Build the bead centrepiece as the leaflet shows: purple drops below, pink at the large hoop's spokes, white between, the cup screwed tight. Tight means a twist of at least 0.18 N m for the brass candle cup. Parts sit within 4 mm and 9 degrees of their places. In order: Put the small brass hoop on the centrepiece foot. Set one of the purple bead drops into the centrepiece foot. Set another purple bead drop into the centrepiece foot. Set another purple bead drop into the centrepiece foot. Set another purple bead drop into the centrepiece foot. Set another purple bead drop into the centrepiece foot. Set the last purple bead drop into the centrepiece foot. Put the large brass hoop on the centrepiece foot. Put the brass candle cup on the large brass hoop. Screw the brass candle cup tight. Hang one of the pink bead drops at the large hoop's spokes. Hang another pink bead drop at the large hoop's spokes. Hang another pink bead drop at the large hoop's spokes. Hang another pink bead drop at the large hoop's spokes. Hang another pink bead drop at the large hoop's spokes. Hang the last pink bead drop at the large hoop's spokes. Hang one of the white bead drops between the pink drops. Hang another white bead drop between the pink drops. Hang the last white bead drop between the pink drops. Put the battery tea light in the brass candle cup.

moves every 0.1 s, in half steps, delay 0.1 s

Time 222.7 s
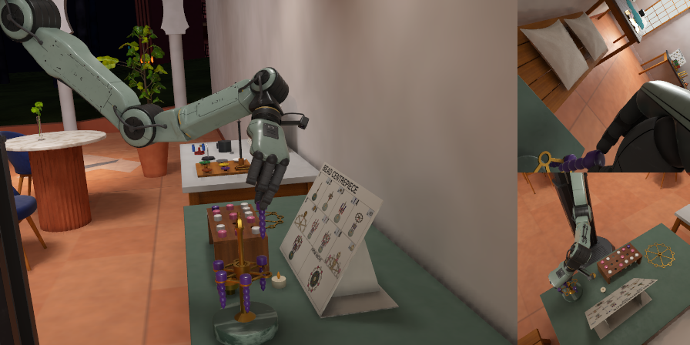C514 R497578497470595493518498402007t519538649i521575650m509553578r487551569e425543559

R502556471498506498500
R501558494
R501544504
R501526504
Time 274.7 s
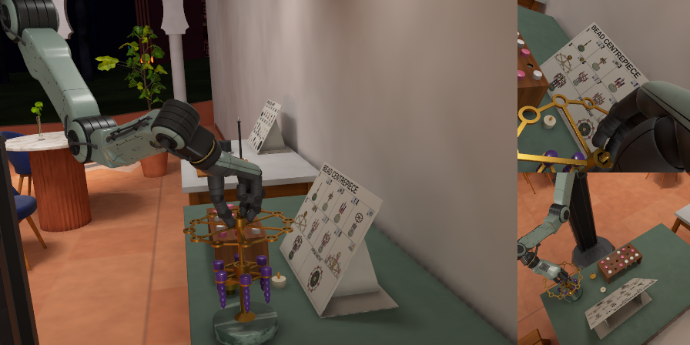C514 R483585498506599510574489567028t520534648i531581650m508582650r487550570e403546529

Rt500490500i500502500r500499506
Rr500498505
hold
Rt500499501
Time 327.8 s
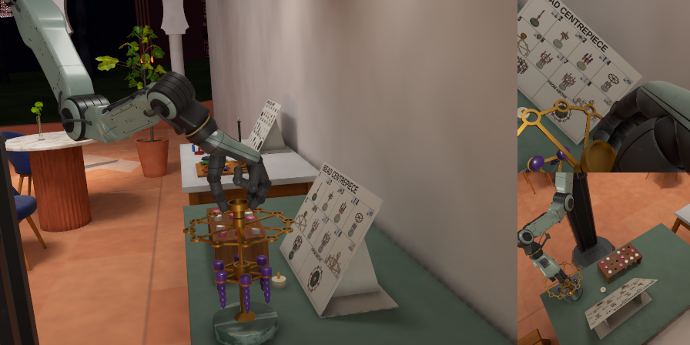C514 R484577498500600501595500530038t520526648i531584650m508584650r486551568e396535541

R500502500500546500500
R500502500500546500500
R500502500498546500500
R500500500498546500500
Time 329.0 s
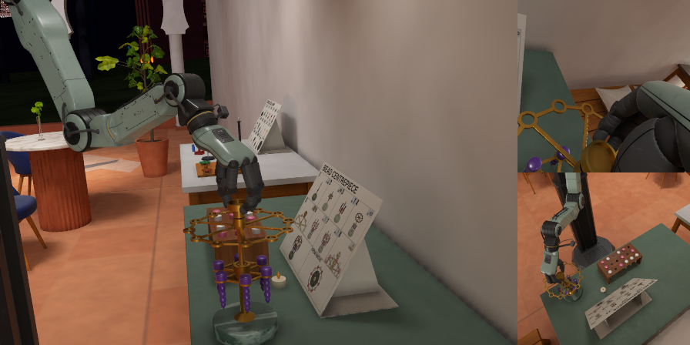C514 R485577497501600500570500429038t520526648i531584650m508584650r486551568e390544559

R500502500500548502500
R500502500500548502500
R500502502498546500500
R500502502500546500500
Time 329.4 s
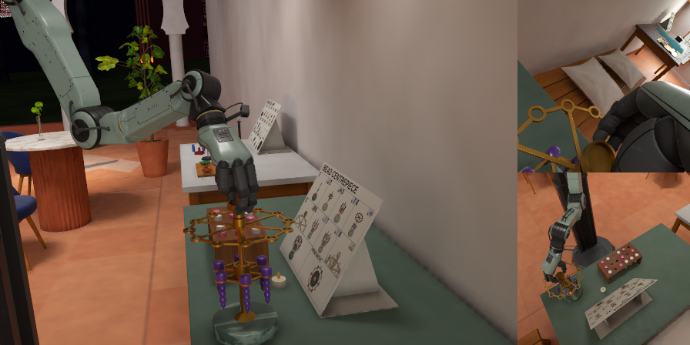C514 R485577497501600500540500408038t520526648i531584650m508584650r486551568e394543561

R500502500500546502500
R500502500500546502500
R502502500500548502500
R502502500500548502500
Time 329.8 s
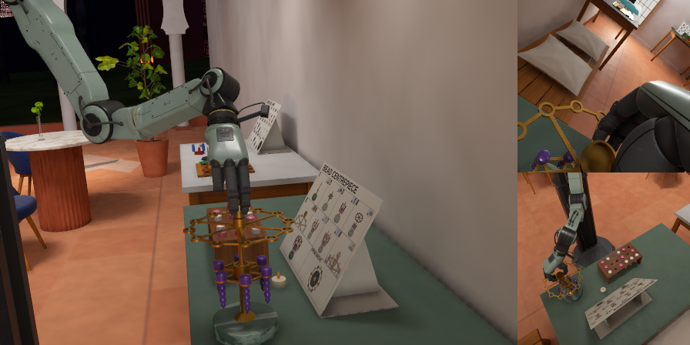C514 R485577496501600500505499400038t520526648i531584650m508584650r486551568e401539561

R502502500500546500500
R502502500500546500500
R500502500500546502500t502510498i499496499
R500502500502546502500
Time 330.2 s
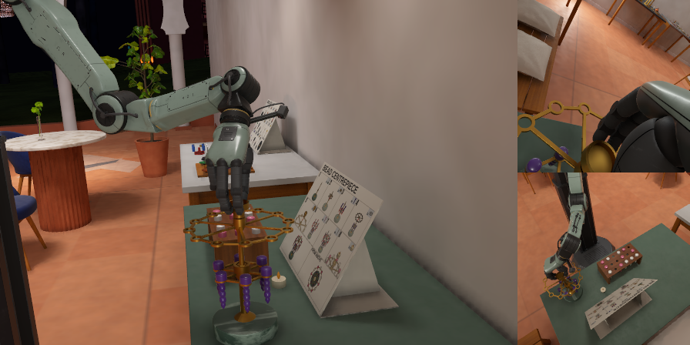C514 R484577496501600499468499405038t519526648i531583650m508584650r486551568e411533559

R500502500502546500500
R500502500500546500500
R502502500500548500500
R500500500502548500500
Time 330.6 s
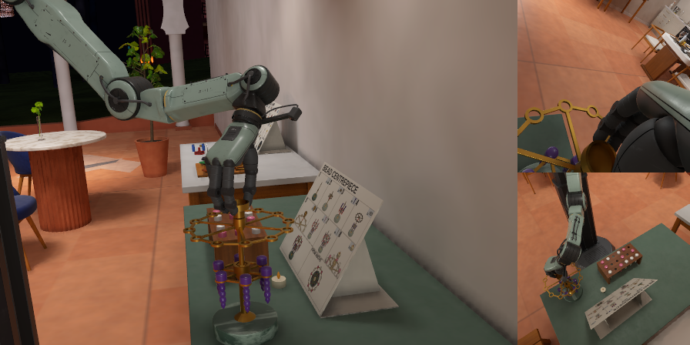C514 R484577496501600499437500423038t520526648i531584650m508584650r486551568e420524556

R500500500502540502500
R502500500500530502500
R500500500500518500500
R500500500
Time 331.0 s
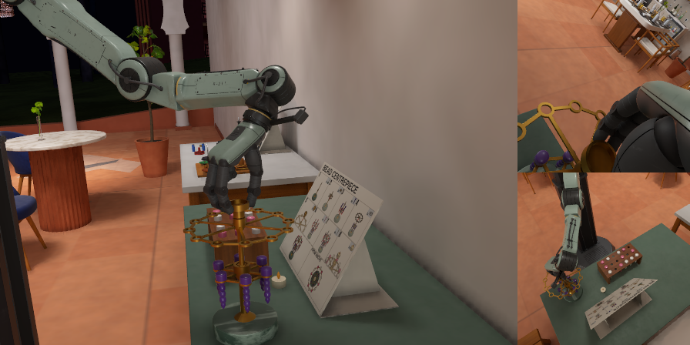C514 R484577496499600499416499446038t520526648i531584650m508584650r486551568e429513551

hold
hold
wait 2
R502502500
hold
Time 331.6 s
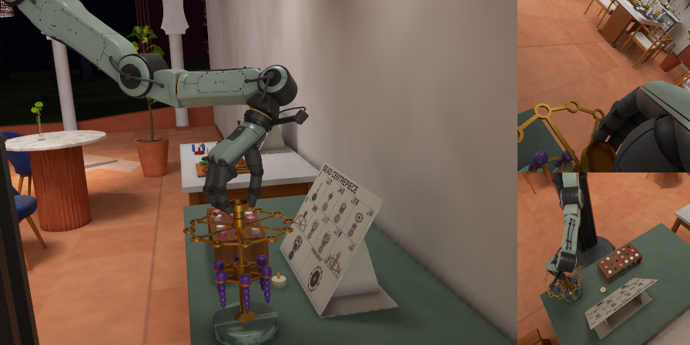C514 R484577496500600499415499448038t520526648i531584650m508584650r486551568e429512550

hold
Rt501507500i499497500m500496499
Rt500502500i500499500m500499500
Rt500499500i500501500m500501500
hold
Rt500499500i500501500m500501500
Rt500499500i500501500m500501500
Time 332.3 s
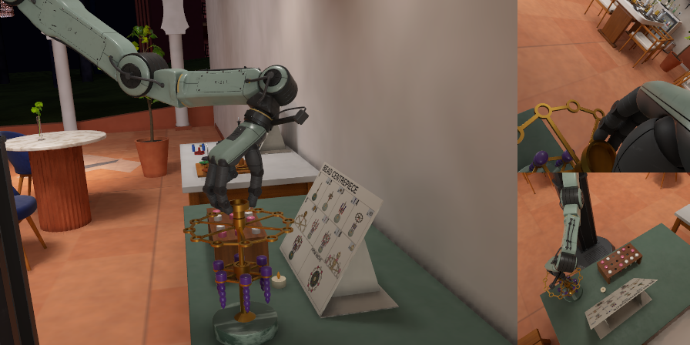C514 R484577496500600499415500448041t520525648i531585650m508585650r486551568e430512550

Rt500496500i500503500m500503500
Rt500494500i500506500m500509499r500499504
Ri500506500m500507499r500499506
Rt500498500r500499506
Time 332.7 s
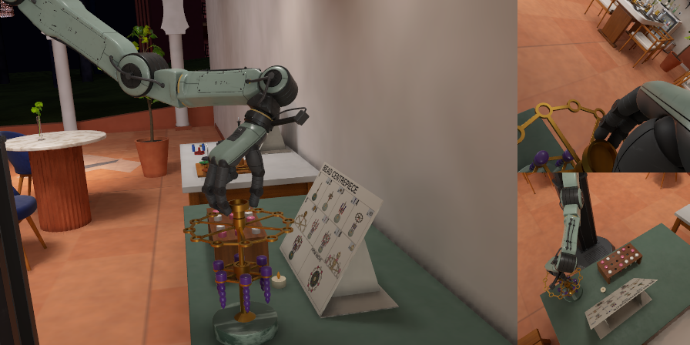C514 R484578496500600499415500448052t520520648i531590650m508592650r486551570e430512550

Rr500499506
Rr500499506
Rr500499504
Rm500499500r500499502
